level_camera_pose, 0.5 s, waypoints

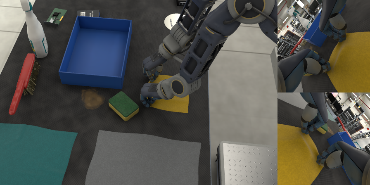R 61 939 762, -3 100 -4, -96 -4 -26, 0, tips 13 31 104, 19 37 104, 2 38 105, -11 38 102. L 54 938 661, -3 100 5, 91 4 -42, 0, tips 13 -33 105, 17 -40 105, 3 -40 106, -11 -38 103. Camera 953, 1 80 59, 100 -1 0
R515735440497600496404496474000t500500500i500500500m500500500r500500500 L514735415497600505591504458000t500500500i500500500m500500500r500500500

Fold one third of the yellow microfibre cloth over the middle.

R518730441496600496406495466000t501509497i498496498m501497498 L516730415496600506587506451000t501487495i500506498m501505497r500499500
